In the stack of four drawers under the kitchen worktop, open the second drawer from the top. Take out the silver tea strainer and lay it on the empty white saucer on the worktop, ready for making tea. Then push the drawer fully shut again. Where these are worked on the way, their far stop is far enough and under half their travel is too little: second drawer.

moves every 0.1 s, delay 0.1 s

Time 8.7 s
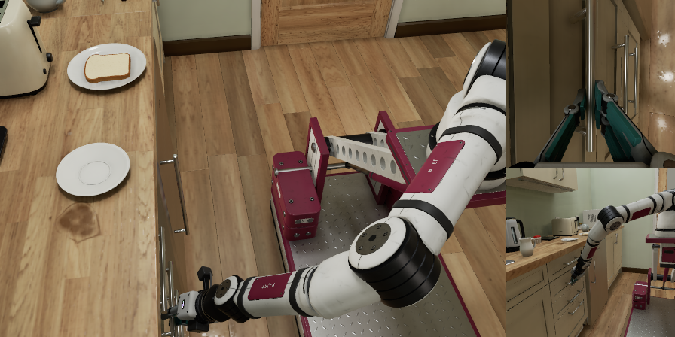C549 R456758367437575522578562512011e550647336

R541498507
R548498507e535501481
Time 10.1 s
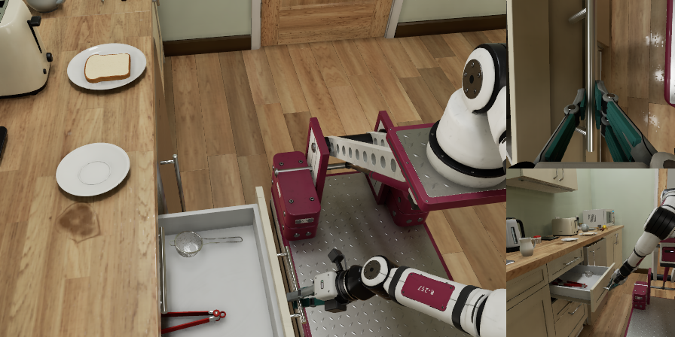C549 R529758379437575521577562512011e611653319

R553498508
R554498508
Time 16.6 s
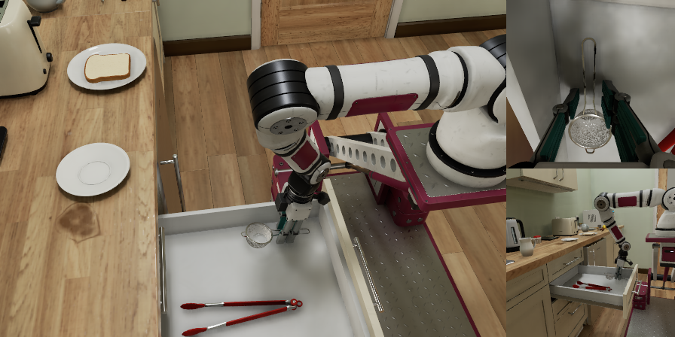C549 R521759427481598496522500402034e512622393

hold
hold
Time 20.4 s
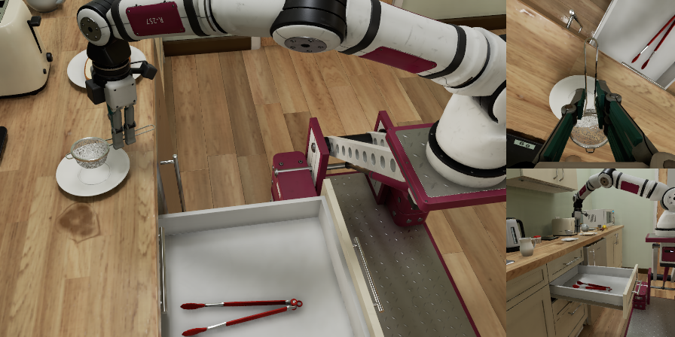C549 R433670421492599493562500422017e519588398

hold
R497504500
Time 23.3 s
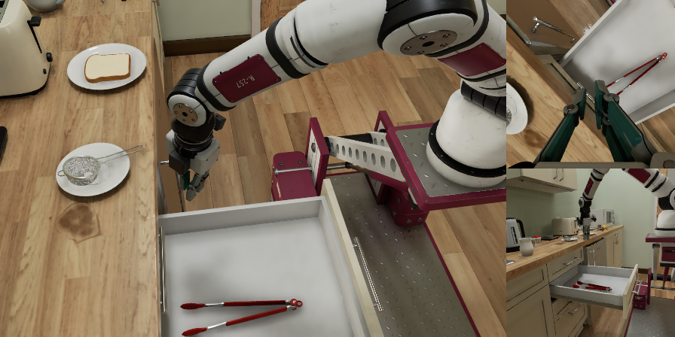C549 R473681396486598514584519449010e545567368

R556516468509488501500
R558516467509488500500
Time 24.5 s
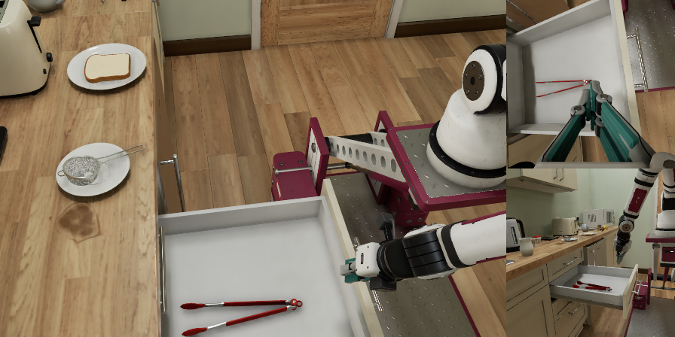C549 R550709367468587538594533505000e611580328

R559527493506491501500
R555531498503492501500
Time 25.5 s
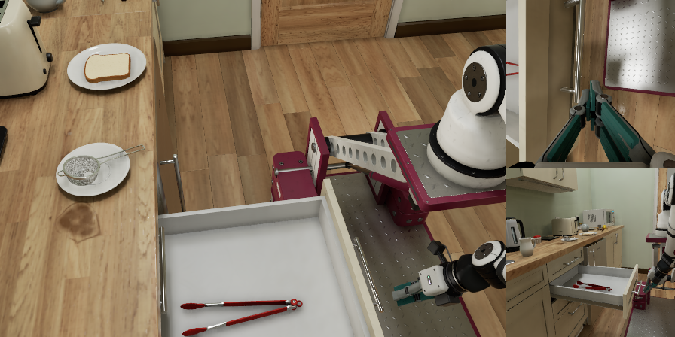C549 R584751377450585516586547518000e625625317

R497520513491499501500e472543503
R498510508495500501500e479524503
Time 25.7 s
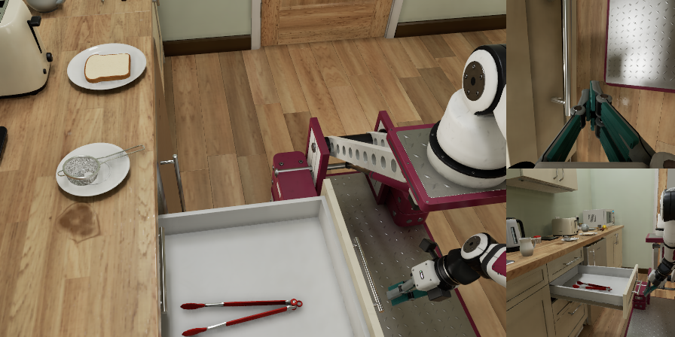C549 R583758381449586509586549515000e620638317

R499503503498500500500
hold
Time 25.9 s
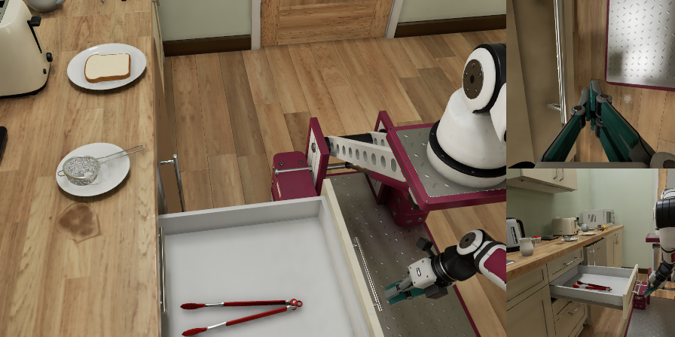C549 R583759382448585507585551513000e615644317

hold
R499498500
hold
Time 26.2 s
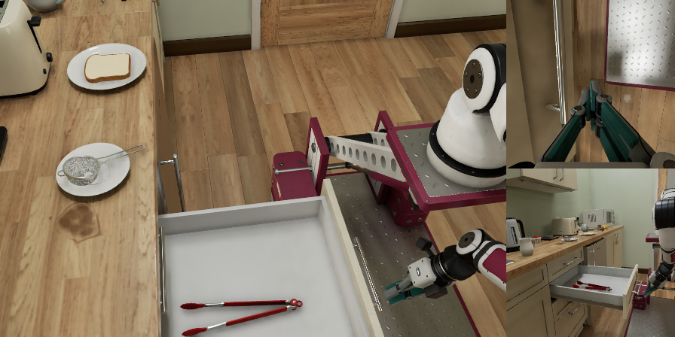C549 R583759382449586506585550514000e614644317

R498498500
hold
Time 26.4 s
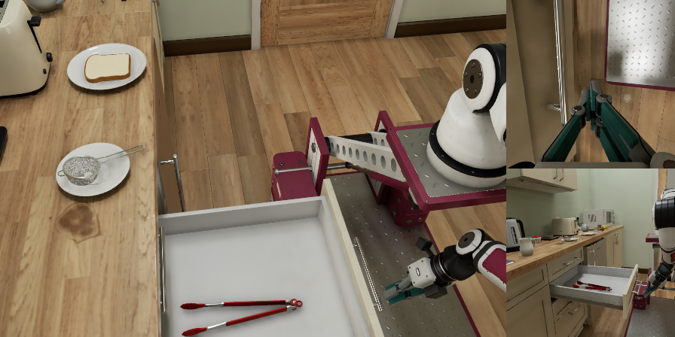C549 R582759382449586506585550514000e614644317

R499499501
hold
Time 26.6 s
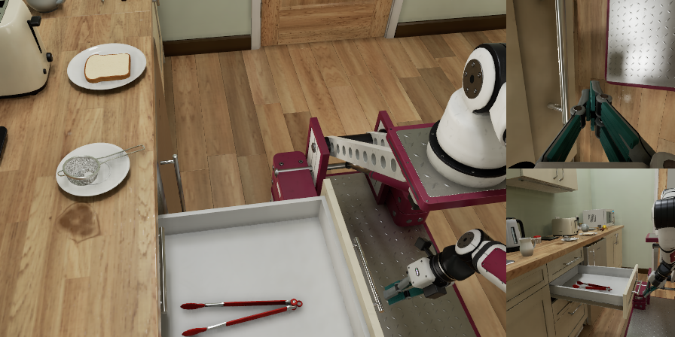C549 R582759382449586506585550514000e614644317

hold
R492498499
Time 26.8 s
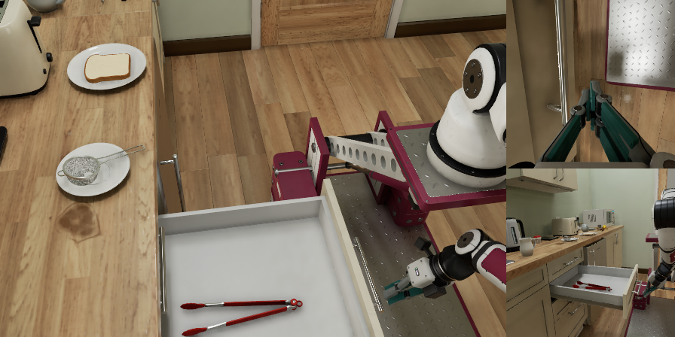C549 R582759382449586506585550514000e614644317

R484498498
R477498497e466497500
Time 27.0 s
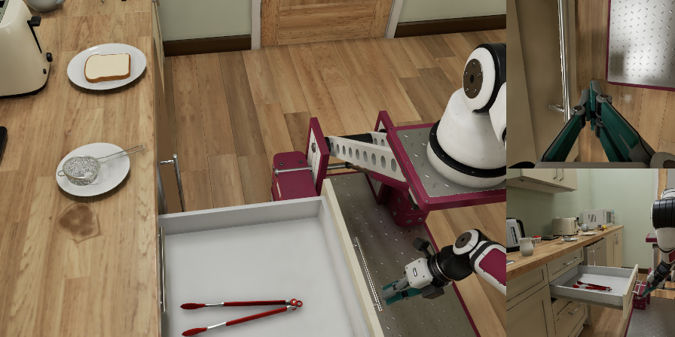C549 R580759382449586506585550514000e613644317

R472498496e458496501
R462498495e459493503
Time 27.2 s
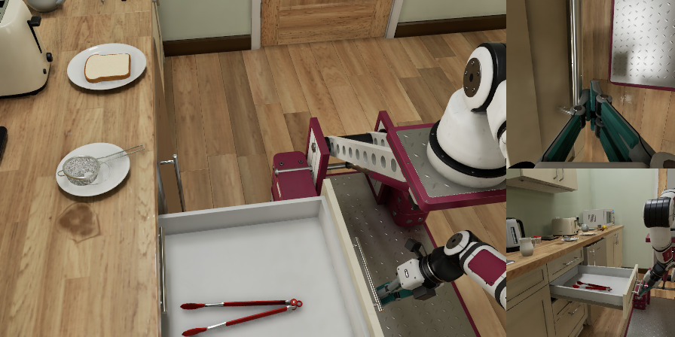C549 R575759381449586507586550514000e606644317

R451498493e457489505
R446497493e444485510
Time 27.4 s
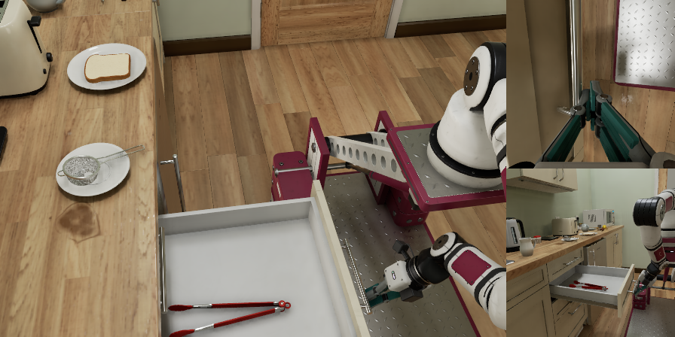C549 R566759379449586506586550514000e597642317

R446497493e445483513
R444497493e455483513
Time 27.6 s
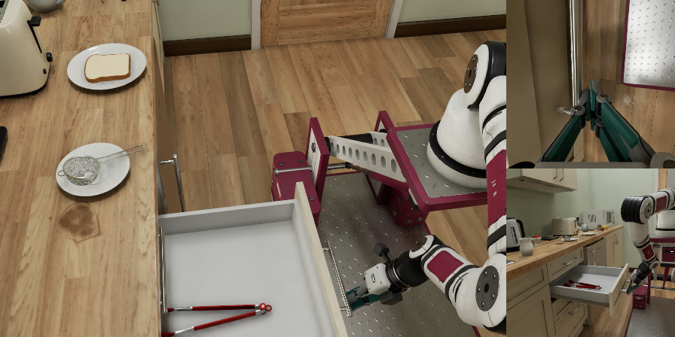C549 R555759378449586507586549514000e586639319

R446497493e457482516
R446497492e452481521
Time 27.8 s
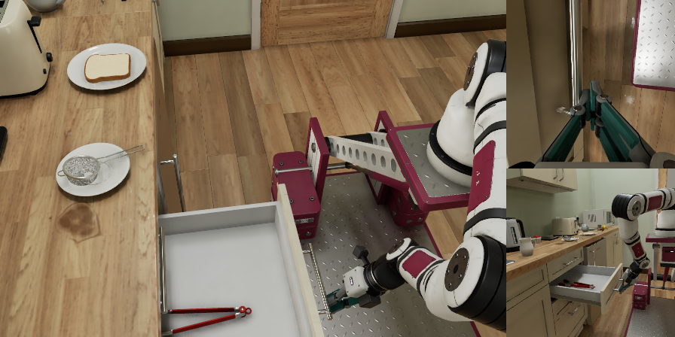C549 R544759376449586507586549514000e575636322

R447497492e448479527
R447497492e446478533
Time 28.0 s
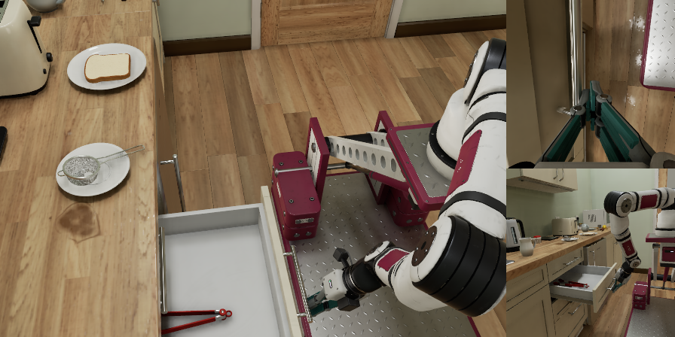C549 R532759374449586507586550514000e565632326

R446497492e448479539
R446496492e453481541
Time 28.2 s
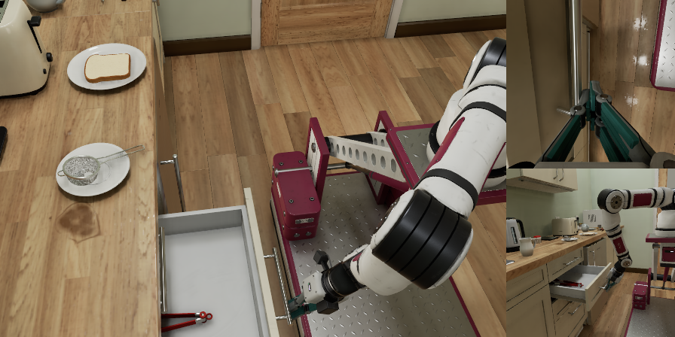C549 R521760372449586507586550514000e553627333

R445496492e458483541
R446496492e465488539
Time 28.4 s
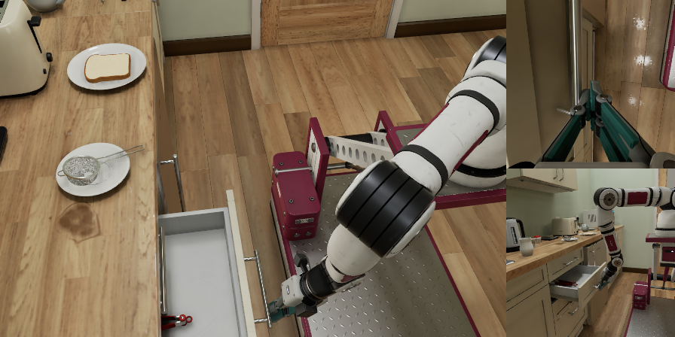C549 R510759371449586507586549514000e542623341

R446497492e473492533
R447497492e479497528
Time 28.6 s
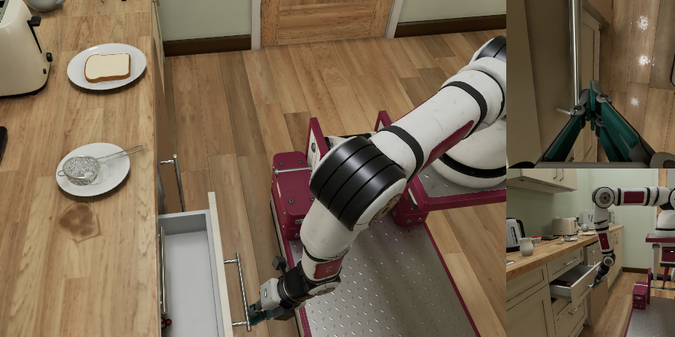C549 R498759369449586507586549514000e534621349

R449497492e483500524
R451498493e489504516
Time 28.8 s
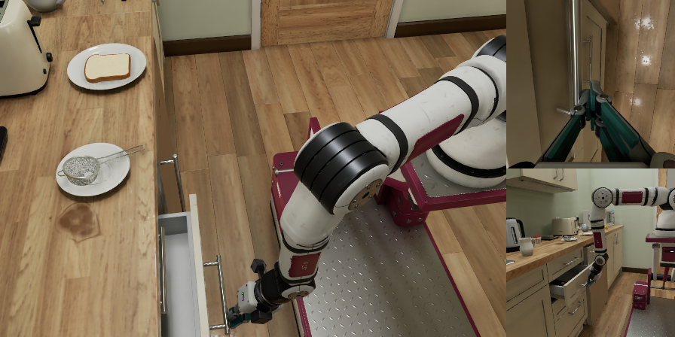C549 R487759367449586507586550514000e530620355

R453498494
R464498495
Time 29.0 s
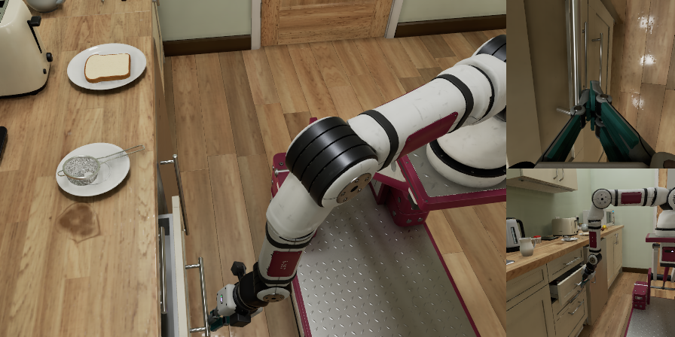C549 R476760365449586507586550514000e527621359

R474497496e495506507
R480498497
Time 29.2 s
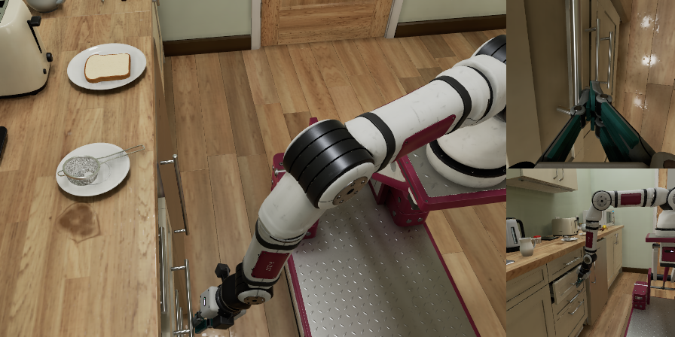C549 R469759364449586507586550514000e526623359

R482497497
R485497497
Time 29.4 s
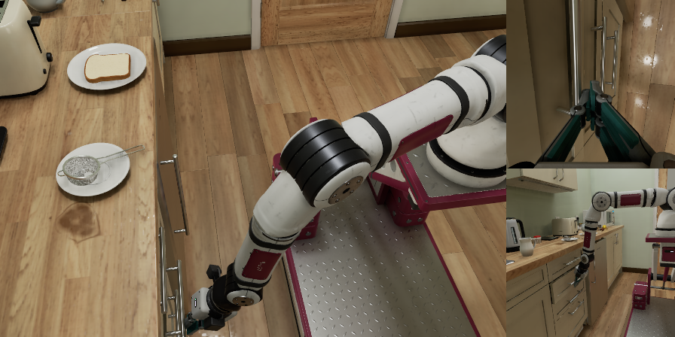C549 R465760363449586507586550514000e525624361

R487498497
R492498498
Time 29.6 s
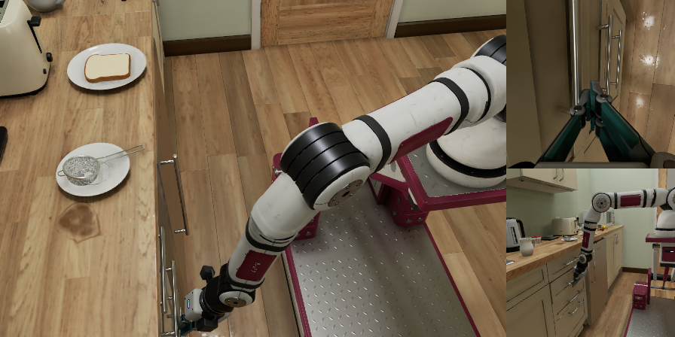C549 R461759362449586506586550514000e526625360

hold
hold
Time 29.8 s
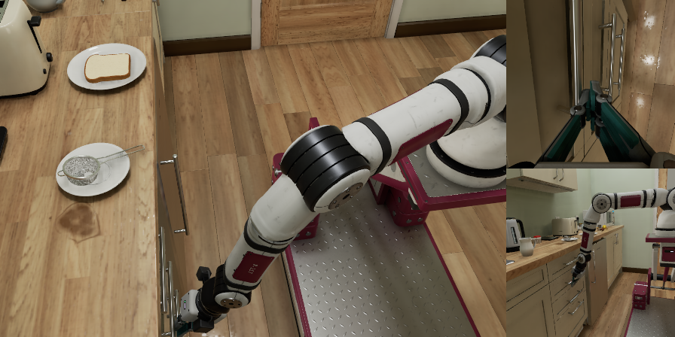C549 R460759362449586507586550514000e526626360

R508496501
R517494502500500501518
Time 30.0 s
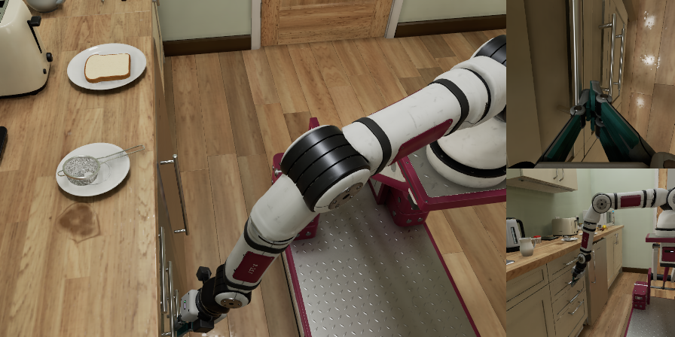C549 R461759362449586506585550514000e526626360

R530491505500500500500
R538487506500500500540e500478503
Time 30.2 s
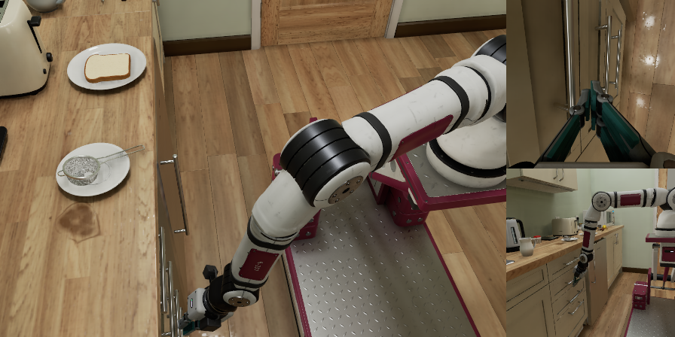C549 R465758363448585507585551514007e525624361

R544484507500500500540e502476501
R545482506500500500540e504476499
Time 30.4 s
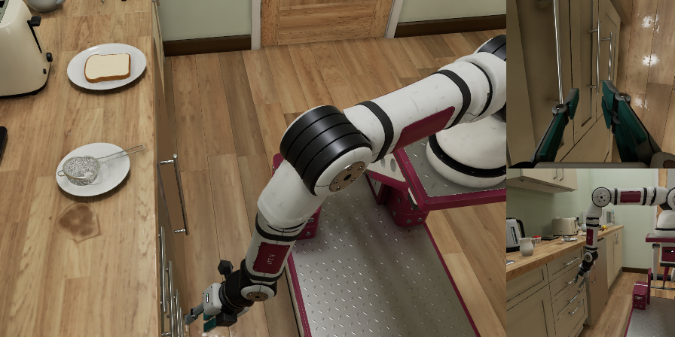C549 R474755364448585506585551514047e525618362

R544481506500500500540e505477498
R539483506500500500540
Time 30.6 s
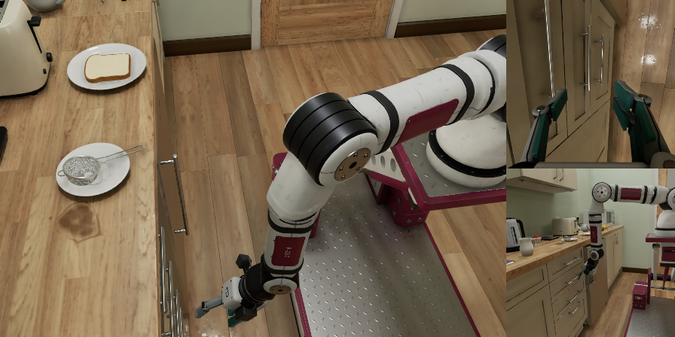C549 R484751366448585506585551514080e526613362

R530487505500500499527
R518491503
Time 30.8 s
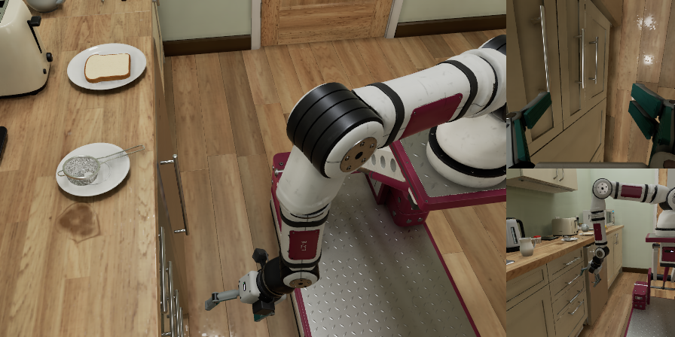C549 R492748367448585506585551514112e527609361

R509495502
hold
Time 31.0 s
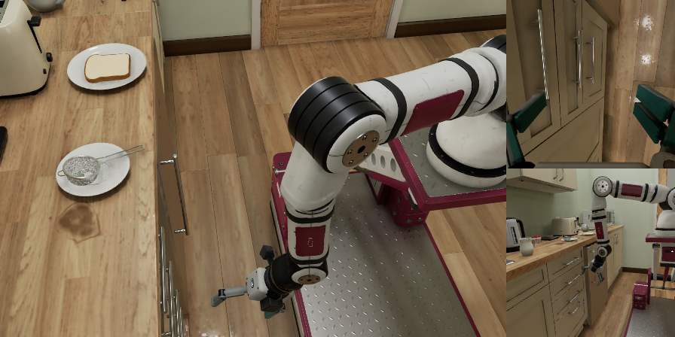C549 R495747368449586506585550514120e527607362

hold
hold
hold
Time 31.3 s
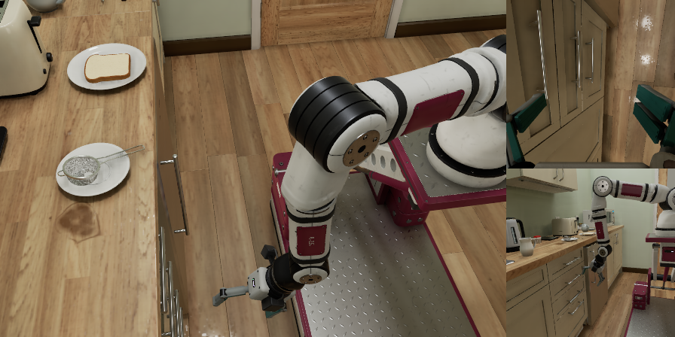C549 R495747368449586506586550514120e527606362

hold
R501498501
R502498501
hold
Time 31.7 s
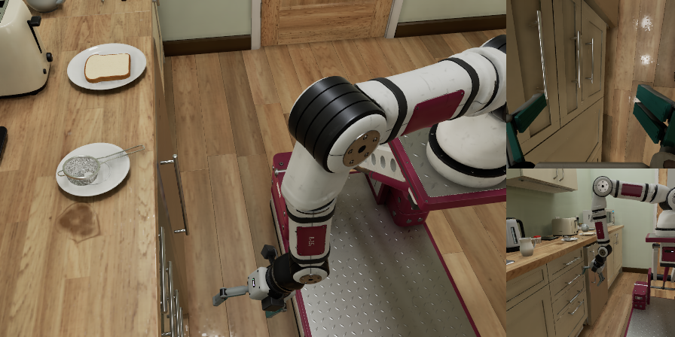C549 R495747368449586506586550514120e527606362

hold
hold
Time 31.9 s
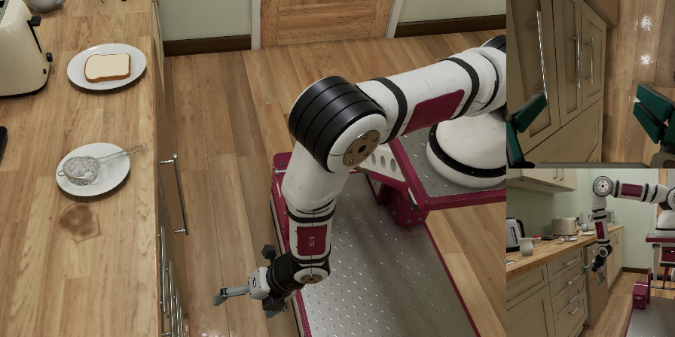C549 R495747368449586506586550514120e527606362

hold
hold
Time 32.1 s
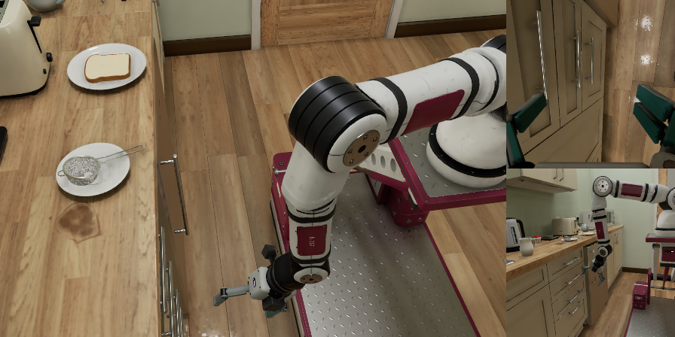C549 R495747368449586506586550514120e527606362

hold
hold
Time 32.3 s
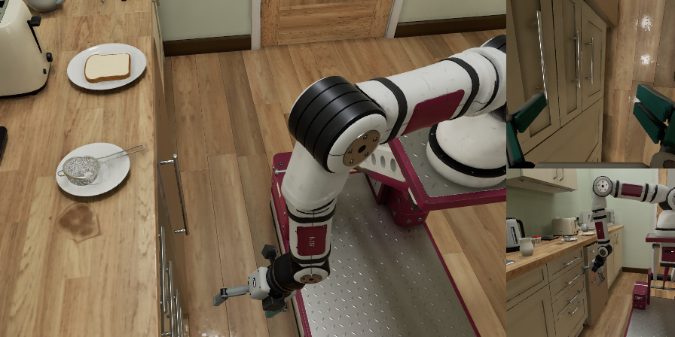C549 R495747368449586506586550514120e527606362

hold
hold
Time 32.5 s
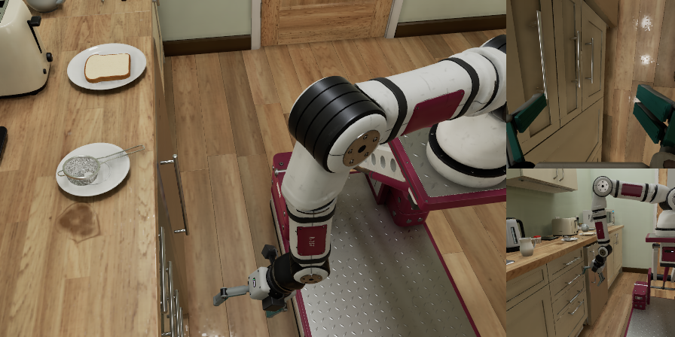C549 R495747368449586506586550514120e527606362

done
